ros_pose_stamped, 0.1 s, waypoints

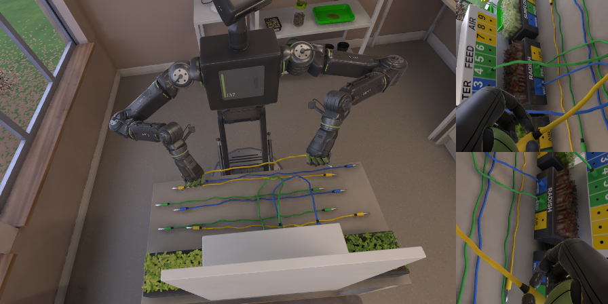R 387 -237 182, 23 -34 -91, 58 80 -15, 3, tips 19 33 108, 18 57 108, 7 45 63, -10 43 56, -22 42 51. L 391 245 239, 31 31 -90, -52 85 11, 1, tips 17 -35 106, 19 -57 108, 7 -45 62, -10 -42 56, -22 -42 51. Base. Camera 830 -43 1035, -56 -4 -83, 7 99 -10
right_pose: {position: {x: 0.3869, y: -0.2365, z: 0.1817}, orientation: {x: 0.289, y: 0.934, z: -0.133, w: 0.163}}
right_gripper: {position: 0.0027}
right_thumb: {thumb_x: 0.0191, thumb_y: 0.0331, thumb_z: 0.1076}
right_index: {index_x: 0.0184, index_y: 0.0567, index_z: 0.1082}
right_middle: {middle_x: 0.0067, middle_y: 0.0450, middle_z: 0.0626}
right_ring: {ring_x: -0.0099, ring_y: 0.0431, ring_z: 0.0560}
right_little: {little_x: -0.0217, little_y: 0.0416, little_z: 0.0506}
left_pose: {position: {x: 0.3906, y: 0.2454, z: 0.2387}, orientation: {x: -0.253, y: 0.941, z: 0.110, w: 0.195}}
left_gripper: {position: 0.0011}
left_thumb: {thumb_x: 0.0170, thumb_y: -0.0351, thumb_z: 0.1056}
left_index: {index_x: 0.0194, index_y: -0.0573, index_z: 0.1077}
left_middle: {middle_x: 0.0066, middle_y: -0.0451, middle_z: 0.0625}
left_ring: {ring_x: -0.0101, ring_y: -0.0425, ring_z: 0.0560}
left_little: {little_x: -0.0217, little_y: -0.0417, little_z: 0.0512}
base: {forward: 0.0000, left: 0.0000, turn_left: 0.000}

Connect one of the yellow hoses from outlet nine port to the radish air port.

right_pose: {position: {x: 0.4066, y: -0.2387, z: 0.1816}, orientation: {x: 0.232, y: 0.950, z: -0.084, w: 0.192}}
right_gripper: {position: 0.0004}
right_thumb: {thumb_x: 0.0193, thumb_y: 0.0531, thumb_z: 0.0945}
right_index: {index_x: 0.0223, index_y: 0.0394, index_z: 0.0962}
right_middle: {middle_x: 0.0068, middle_y: 0.0450, middle_z: 0.0625}
right_ring: {ring_x: -0.0100, ring_y: 0.0434, ring_z: 0.0560}
right_little: {little_x: -0.0213, little_y: 0.0417, little_z: 0.0505}
left_pose: {position: {x: 0.4076, y: 0.2087, z: 0.2525}, orientation: {x: -0.200, y: 0.954, z: 0.079, w: 0.210}}
left_gripper: {position: 0.0000}
left_thumb: {thumb_x: 0.0190, thumb_y: -0.0503, thumb_z: 0.0969}
left_index: {index_x: 0.0215, index_y: -0.0415, index_z: 0.0978}
left_middle: {middle_x: 0.0066, middle_y: -0.0452, middle_z: 0.0624}
left_ring: {ring_x: -0.0096, ring_y: -0.0413, ring_z: 0.0572}
left_little: {little_x: -0.0206, little_y: -0.0406, little_z: 0.0525}
